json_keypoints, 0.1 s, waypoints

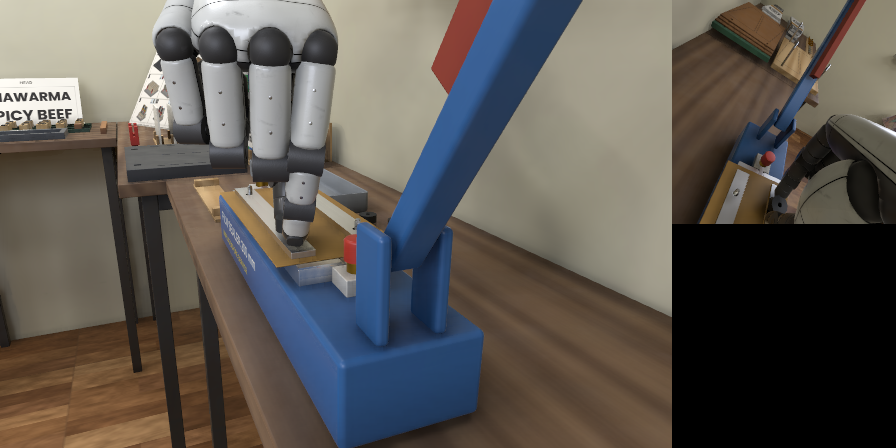R 518 -166 101, 0 -1 -100, -19 -98 1, 6, tips 21 48 177, 22 86 178, 9 64 89, -14 61 80, -31 59 72. Base. Camera 411 -507 205, 37 88 -31, 92 -39 0
{"arm": {"points": [518.1, -164.8, 221.3, 520.7, -153.0, 101.2, 515.8, -178.6, 101.4], "thumb": [21.0, 47.7, 176.5], "index": [22.1, 85.8, 178.4], "middle": [9.4, 64.3, 89.2], "ring": [-14.1, 61.3, 79.6], "little": [-30.9, 59.3, 72.4]}, "base": [0.0, 0.0, 0.000]}

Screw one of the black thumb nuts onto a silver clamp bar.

{"arm": {"points": [518.0, -165.2, 221.0, 520.8, -150.9, 101.0, 515.3, -180.0, 101.0], "thumb": [21.8, 44.9, 176.7], "index": [22.1, 88.1, 178.4], "middle": [9.2, 63.4, 89.9], "ring": [-14.3, 61.7, 79.2], "little": [-30.2, 58.6, 72.4]}}
